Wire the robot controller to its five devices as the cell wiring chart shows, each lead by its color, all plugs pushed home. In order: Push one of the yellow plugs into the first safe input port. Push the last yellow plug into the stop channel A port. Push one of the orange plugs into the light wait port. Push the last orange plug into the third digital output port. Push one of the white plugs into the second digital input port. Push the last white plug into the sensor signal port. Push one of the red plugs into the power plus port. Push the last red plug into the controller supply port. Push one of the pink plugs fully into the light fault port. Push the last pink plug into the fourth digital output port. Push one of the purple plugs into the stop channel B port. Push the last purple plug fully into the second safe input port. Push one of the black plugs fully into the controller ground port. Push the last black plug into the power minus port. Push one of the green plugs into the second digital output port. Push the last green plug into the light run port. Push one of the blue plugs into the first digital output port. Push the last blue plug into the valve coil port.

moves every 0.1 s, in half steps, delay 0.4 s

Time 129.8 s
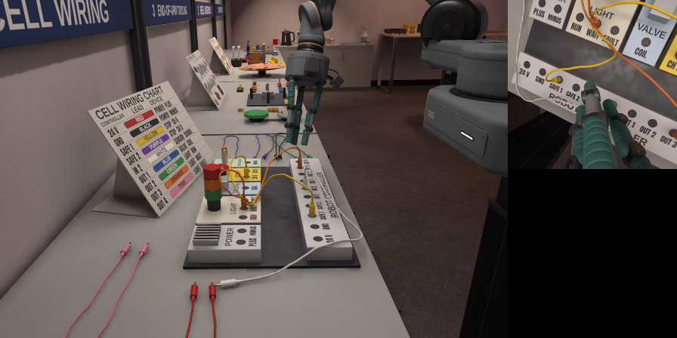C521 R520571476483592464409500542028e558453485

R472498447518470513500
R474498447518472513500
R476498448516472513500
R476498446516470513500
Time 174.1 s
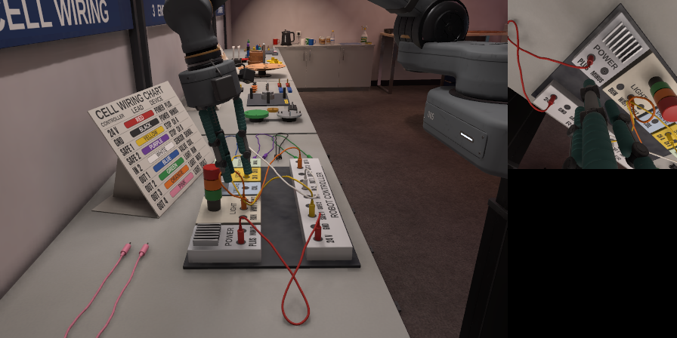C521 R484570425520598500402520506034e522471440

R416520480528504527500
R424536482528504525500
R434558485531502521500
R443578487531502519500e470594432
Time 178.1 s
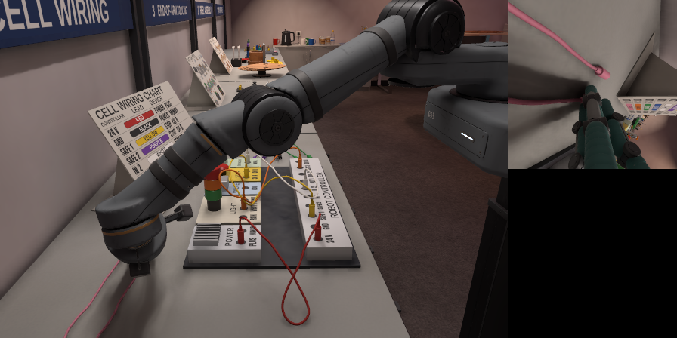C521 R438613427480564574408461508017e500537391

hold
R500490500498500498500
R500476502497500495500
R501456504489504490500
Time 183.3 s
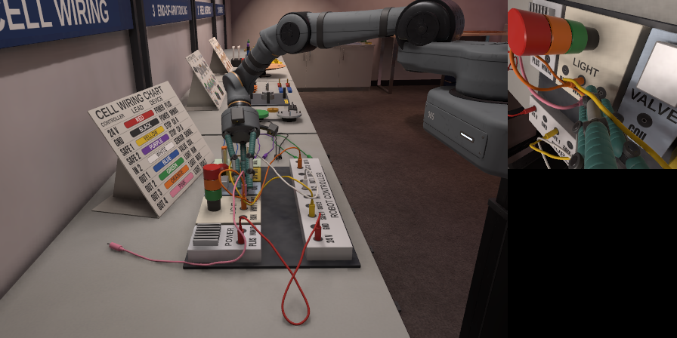C521 R489599473505570429418543537016e524512497

R502494498
R502490500506500501500
R502492502506500501500
R502502502
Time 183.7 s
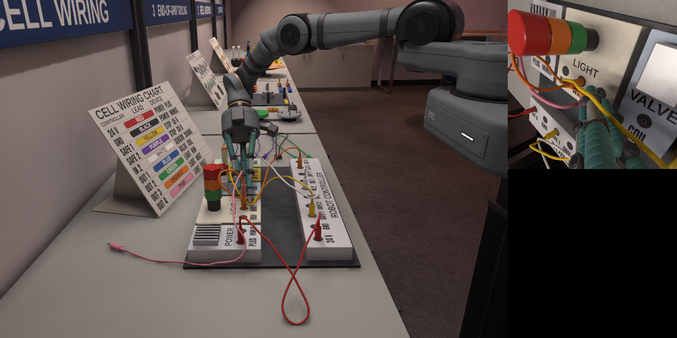C521 R489599473504570429417543537016e524513497

R498510500
R498512500
R500510500502500500500
R502510500
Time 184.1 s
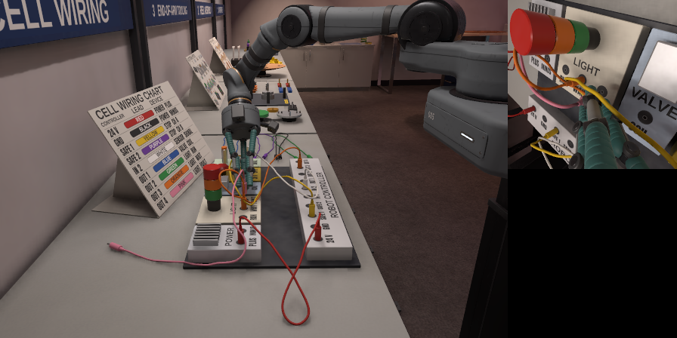C521 R489597473504573432417541539016e525508496

hold
hold
R500502500
R500494498
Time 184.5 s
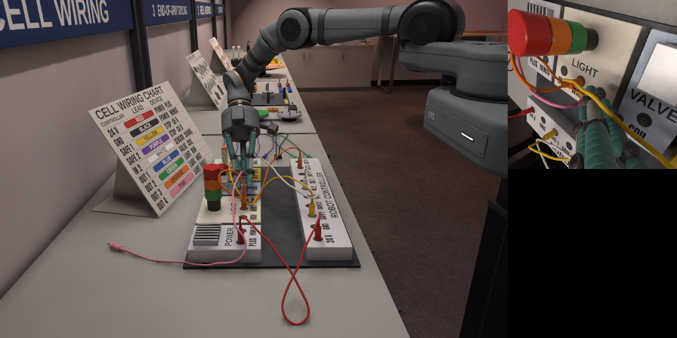C521 R489599473504573431417541539016e524510496

R500492498502500498500
R498494498503500496500
R498502498
R498508498
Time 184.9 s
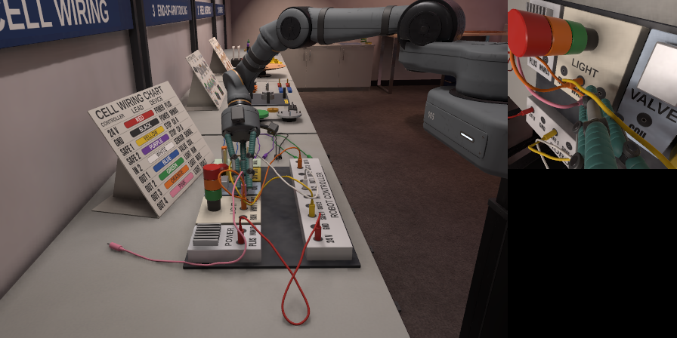C521 R489599473504573432417541539016e524509496

R500512500
R500510502
R500510502
hold
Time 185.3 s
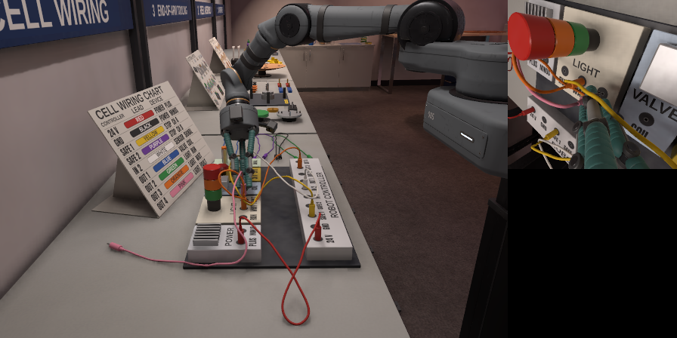C521 R489598472506574433418542539016e524508495

hold
hold
R500502500
R502494500
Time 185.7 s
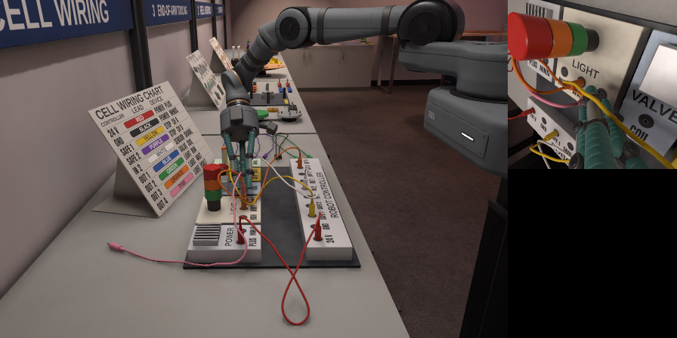C521 R489599472505573432418542539016e523510495

R503492505504500503500
R505492507503500505500
R505500505501500504500
R502510502
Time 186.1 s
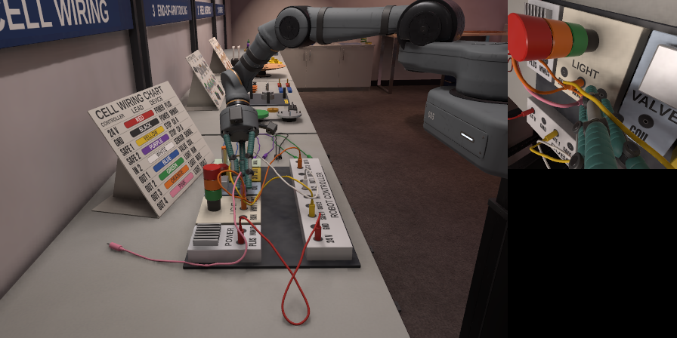C521 R489599472505574433418542539016e523509495

R500514502
R498510500
R500508500
hold
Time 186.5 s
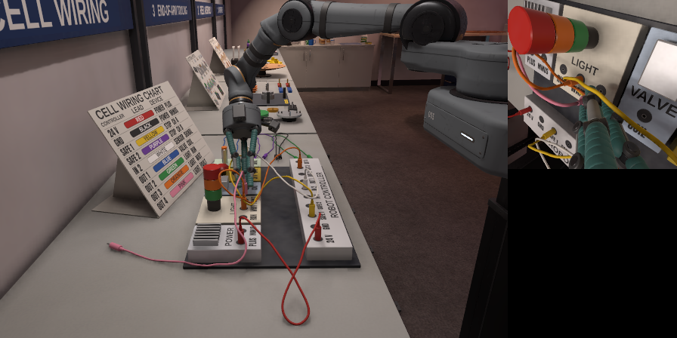C521 R490598473503575434417539540016e525505496

R502504500
hold
R502504500504498499500
R502502500512498498500
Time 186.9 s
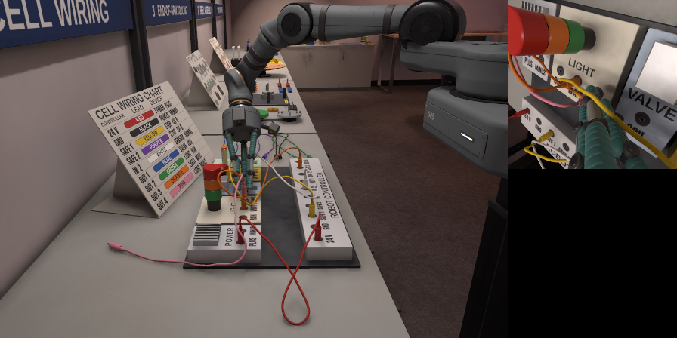C521 R489599473503575434417539540016e525507496

R502502500518498499500
R502500502522498500500
R502500502523498498500
R502500500523498498500e505464470
R500500500522498500500
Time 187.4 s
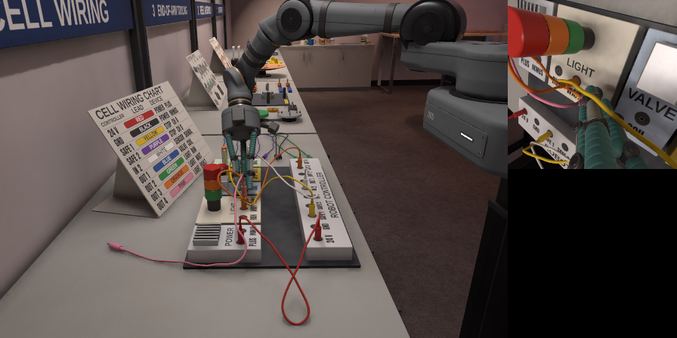C521 R489600473504578438417537542016e524505495

R502502502
R502506502504500499500
R501512504
R502516502
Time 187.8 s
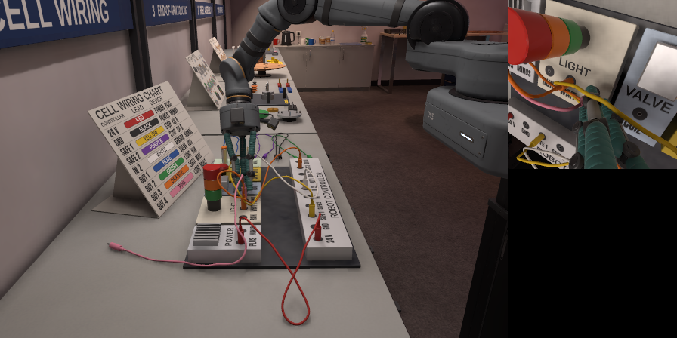C521 R489600472504588452416529546016e525496489

R502518502
R502520502
R502518502502498498500
hold
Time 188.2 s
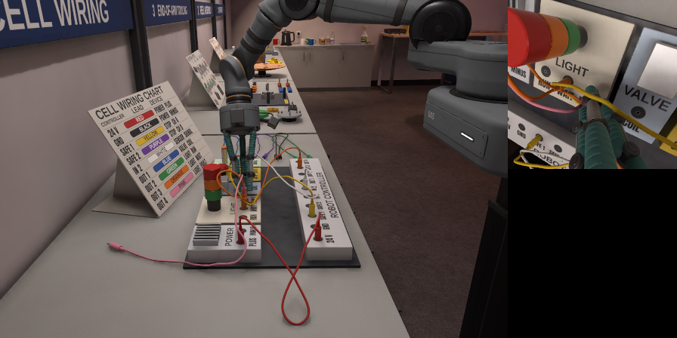C521 R489600473504589455417528547016e525494487

hold
R502504502
R502496502
R502494502
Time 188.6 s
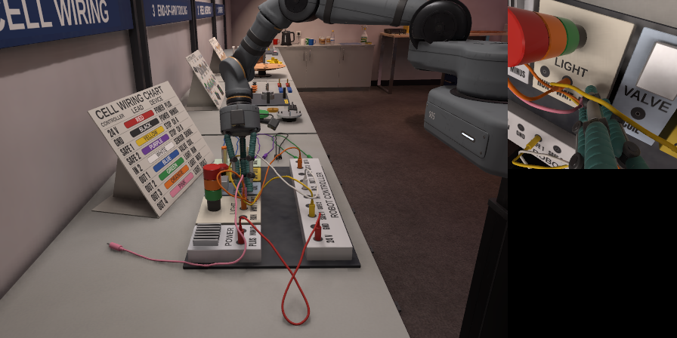C521 R489601473505589455416528547016e525495488

hold
hold
hold
R502498502500500500512
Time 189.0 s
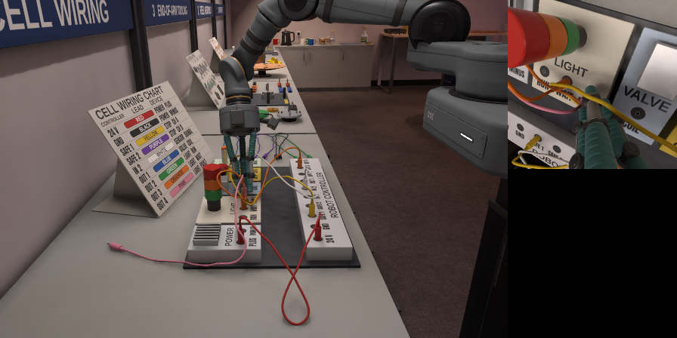C521 R489601473505590456416528547016e525494487

hold
R500498500
hold
R498498500
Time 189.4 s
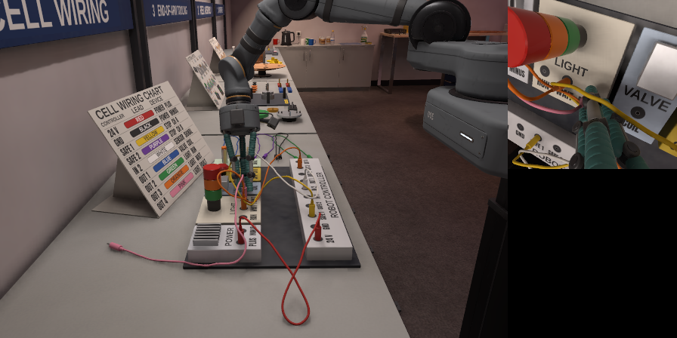C521 R489600473505590456416528547016e525494487

R499488506
R500476512
R499464516
R497462518
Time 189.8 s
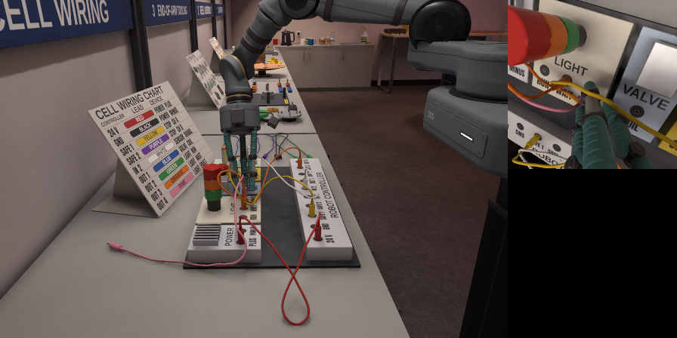C521 R489600473505590456416528547028e525493487

R498476512
hold
R500500500
hold
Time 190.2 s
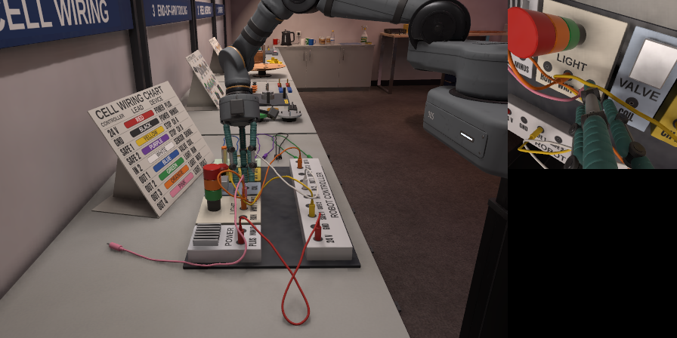C521 R489593476504590456416527547028e526489488

hold
R500506498496500501500
R501512494493500503500
R500518490489500506500
R500522486487500508500
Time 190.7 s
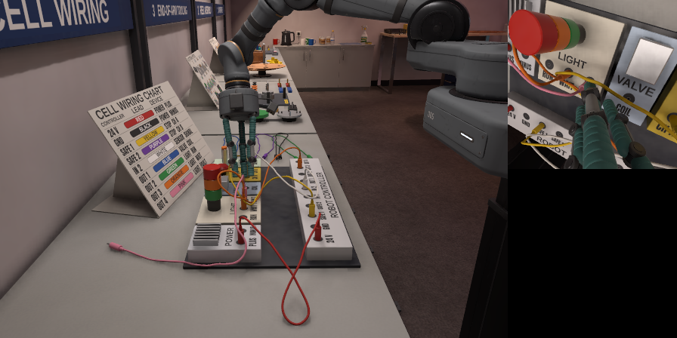C521 R489592477505590456416528547028e526489488

R502526486489502508500
R501524484491502507500
R502518488
R501512492
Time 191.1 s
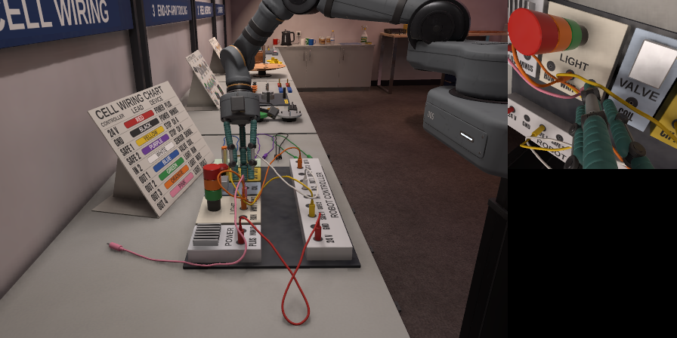C521 R489594476503587452415528545028e527491490

R501506496
hold
hold
R500500500500500500486
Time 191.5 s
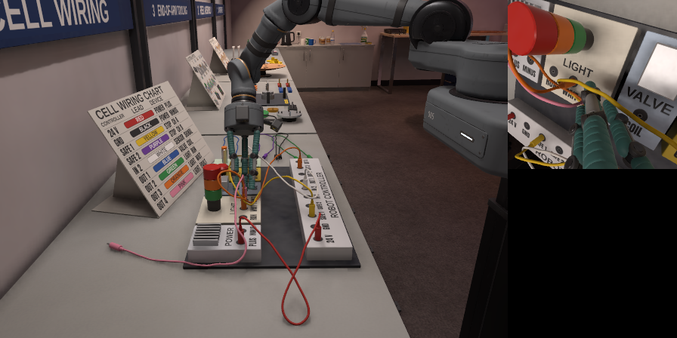C521 R489599473499584446415527544028e527496492

hold
hold
hold
hold
hold
